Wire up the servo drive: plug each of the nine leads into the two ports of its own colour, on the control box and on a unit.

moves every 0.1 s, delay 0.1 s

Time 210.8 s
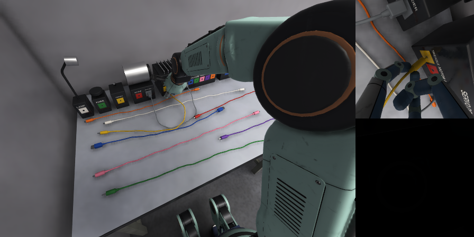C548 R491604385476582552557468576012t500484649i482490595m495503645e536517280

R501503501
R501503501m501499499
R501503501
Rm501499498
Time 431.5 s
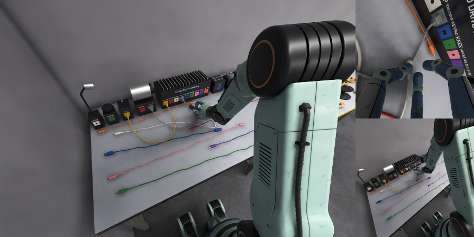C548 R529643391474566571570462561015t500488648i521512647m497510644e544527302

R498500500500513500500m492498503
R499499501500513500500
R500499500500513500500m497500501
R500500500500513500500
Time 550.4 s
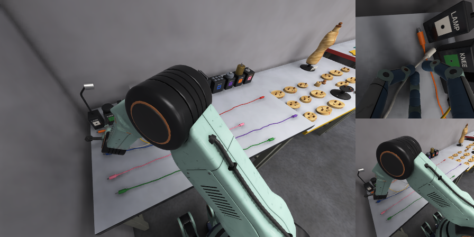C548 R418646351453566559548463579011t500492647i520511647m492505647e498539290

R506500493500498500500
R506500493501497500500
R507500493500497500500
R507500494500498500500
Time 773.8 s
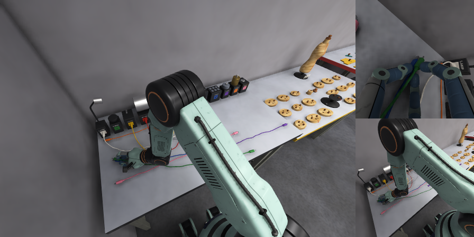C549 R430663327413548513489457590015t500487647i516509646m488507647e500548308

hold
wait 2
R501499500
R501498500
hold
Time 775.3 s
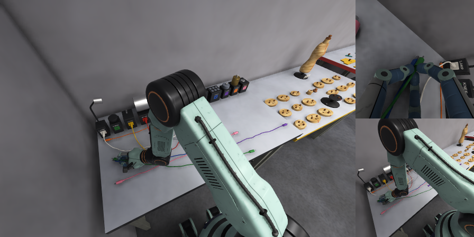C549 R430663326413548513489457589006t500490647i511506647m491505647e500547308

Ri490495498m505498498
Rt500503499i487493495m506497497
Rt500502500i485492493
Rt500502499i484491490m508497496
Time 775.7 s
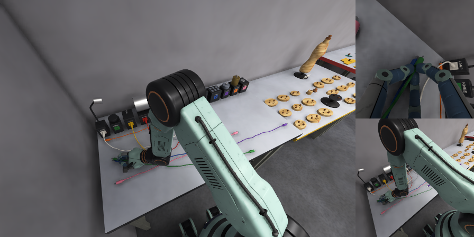C549 R430662326413548513490456589004t500490647i509505649m492505648e500547308

Rt500504499i486492491m509496495
Rt500505497i487493492m510496494
Rt500507496i488494492m511496493
Rt500508495m512495492
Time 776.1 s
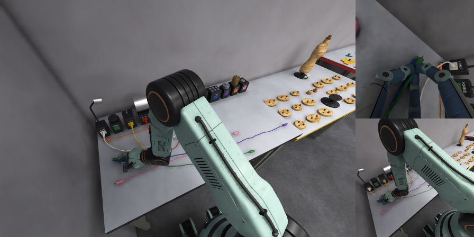C549 R430662326413548513490456589004t500491647i509505649m492505647e500547308

hold
R500501500
R500500500
R500499500
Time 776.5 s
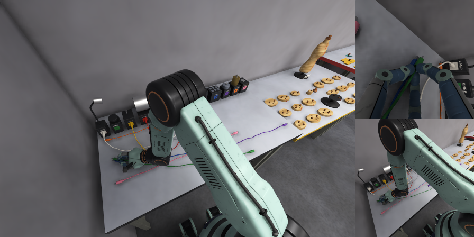C549 R430662326413548513490456589004t500491647i509506648m492505647e500547308

R501496501
R501494501500500500500
R501492500500500503500
R501490500501500505500t500501501i500499500m502498501
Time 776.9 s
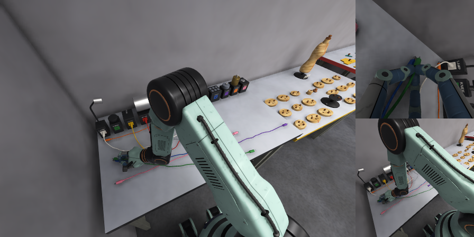C549 R430660327413547513490456589002t500491646i507504647m492505646e501546307

R501491500501500505500i501499500m503497501
R501493500501500504500t500502501m504496500
R501496500t500504499i500499499m506495498
R500498500500500502500t500506497m506495496
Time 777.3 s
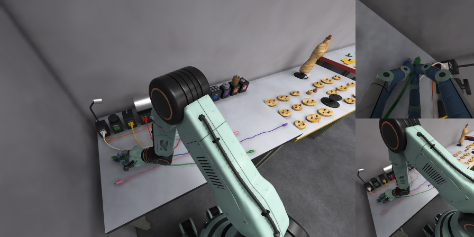C549 R431657327410542514493455589003t500490649i508503647m492504649e502546308

Rt500507495i499500500m506496495
R500500500
hold
hold
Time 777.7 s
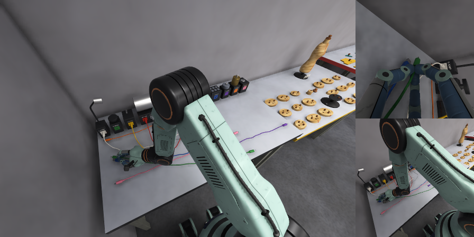C549 R431656327410540514493455589002t500491647i507504647m492505647e502546308

Rt500501500i499501500m502499499
Rt500502499m503498498
R500499501500502500500t500503498i499501499m504497497
R498497502501504501500t500504498m505496497
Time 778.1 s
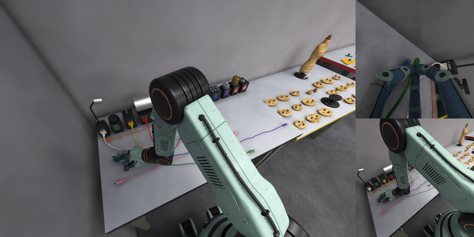C549 R431656327410540514494455589002t500491647i507504647m492505647e502546308

R497495502502506501500t500505498i498500499m506495496
R497495503502509501500t500506498m507494496
R496494504502512502500
R495493505503513503500
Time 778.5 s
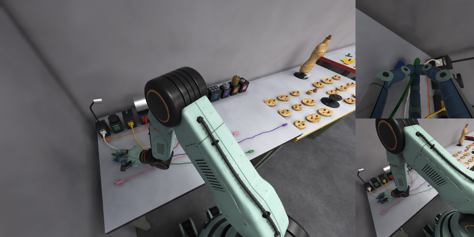C549 R430654328411538525505453588002t500492647i507505646m492506647e500545306

R495494506503513502500
R496495507503513502500
R495496508503513503500
R495497508503513503500
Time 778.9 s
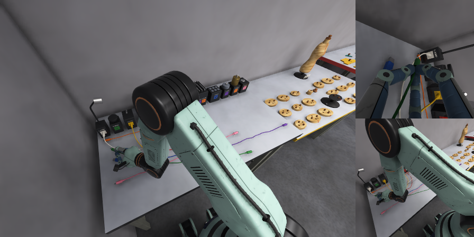C549 R428651332416533544523449583002t500492647i507505647m492506647e495545301

R495498508503513502500
R495499508503513502500
R495500509503514502500
R496501510503513502500
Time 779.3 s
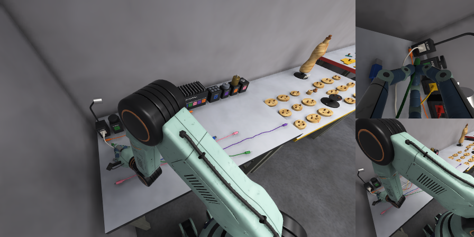C549 R426651336426528560540447575002t500492647i507505647m492506647e489547297

R497502511503513503500
R497503512503513503500
R496503513503513502500
R496504512503513502500
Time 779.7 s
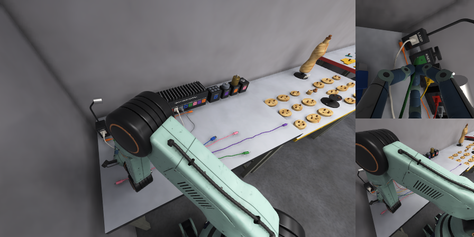C549 R425651342438523575556446563002t500492647i507505647m492506647e483552293

R496505513503513502500
R495504514503513502500
R495505515503513502500
R495507515502511502500
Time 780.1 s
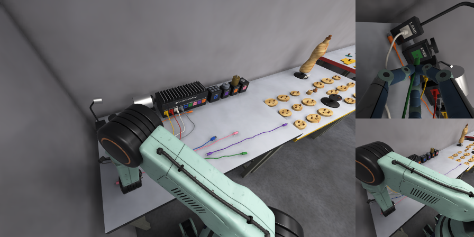C549 R423653348453518587569445548002t500492647i507505647m492506647e478558291

R494508515501507502500
R494507514
R494505512
R495502510
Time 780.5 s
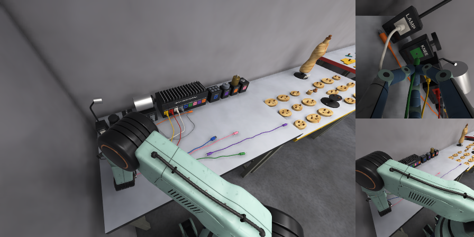C549 R421656355461515591574446541002t500492647i507505647m492506647e475564291

R497500506
R498500503
hold
hold
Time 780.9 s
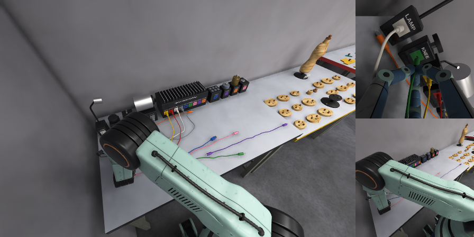C549 R420657357461515591574446541002t500492647i507505647m492506647e475566293

hold
R500501501
R499502502
R499502503
R499501503
hold
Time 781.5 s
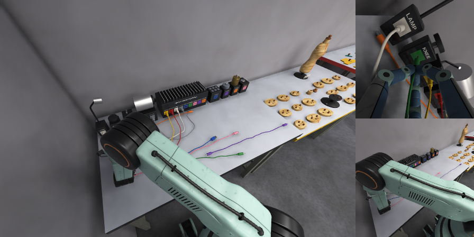C549 R419657358460515591574446541002t500492647i507505647m492506647e475567293

hold
hold
R499500500
R499500501
R499501502
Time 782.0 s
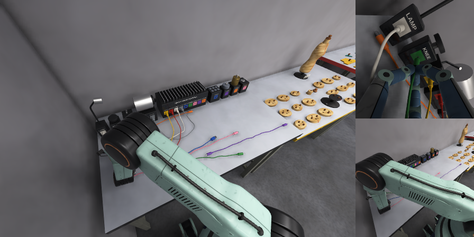C549 R419657358460515591574446541002t500492647i507505647m492506647e475567293

R500501503
R499500503
R499499502
R499499502
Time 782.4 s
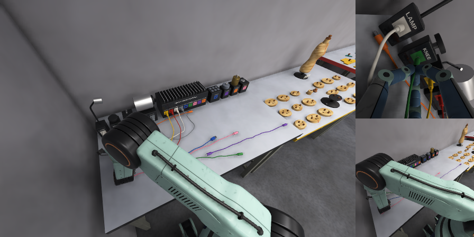C549 R419657359460515591574446541002t500492647i507505647m492506647e475567294

hold
hold
hold
R499499501
R498499502
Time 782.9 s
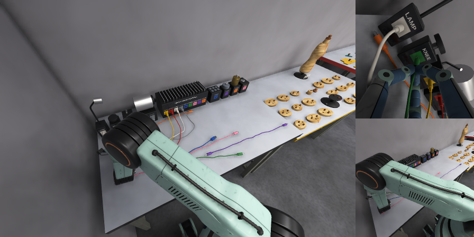C549 R419657360460515591574446541002t500492647i507505647m492506647e475567294

R497499503
R497499503
R498499503
R499499503
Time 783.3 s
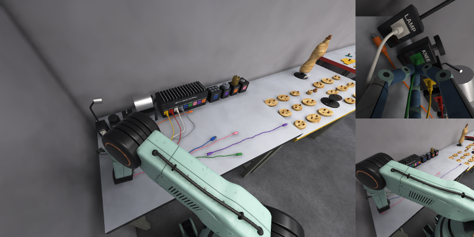C549 R418657360460515591574446541002t500492647i507505647m492506647e475567294

R499499503
R499500504
hold
R498501504
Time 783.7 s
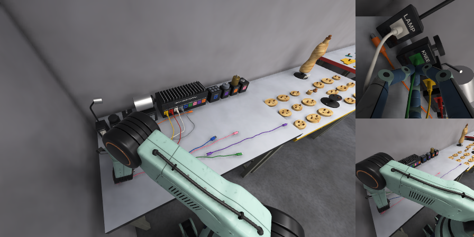C549 R418657361460516591574446541002t500492647i507505647m492506647e475567294

Rt500500499i500498500m503497498
R498500504i500497500m504495498
R498500504m505494497
R498500504t500502499i499497500m506494497
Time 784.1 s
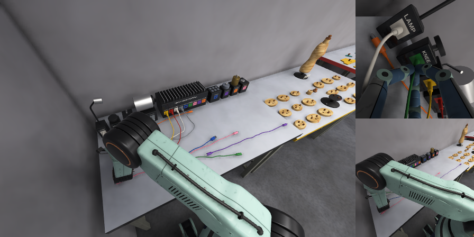C549 R417657361460516591574446541003t500491647i508504647m492505647e475567295

R497499504t500503499i498498500m508494496
Rt500505499i497499500m509494496
R498499505
R498499506
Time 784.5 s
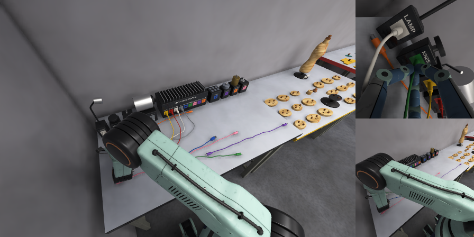C549 R417657361460516591573446541002t500491647i507503648m492504647e475567295

hold
R498500507
R498501507
hold
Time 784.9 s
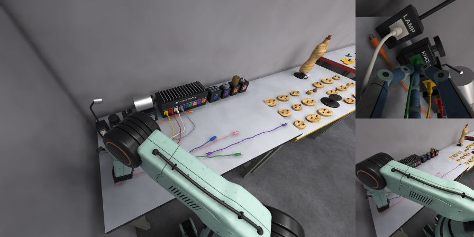C548 R416655360460516590573446541002t500491647i507503648m492505648e474566293

R497501505
R497501505
R497500505
R496500506
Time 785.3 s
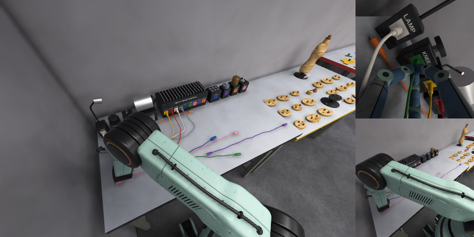C548 R415656360460516591574446541002t500491647i507503648m492505648e473567293

hold
R496499506t500501499i499501498m502499498
R496500507t500502498i500502497m503498497
R497500507t500503498i501503498m504497497
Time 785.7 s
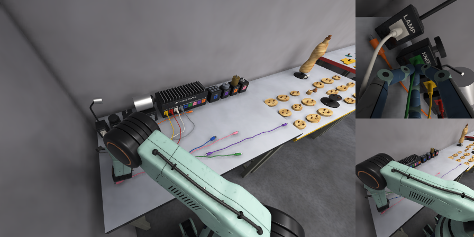C548 R415656361460516591574446541003t500491647i507504647m491505647e473567293

Rt500504498i500502498m506496496
Rt500504498m508495496
Rt500505499i498499501m510494496
hold
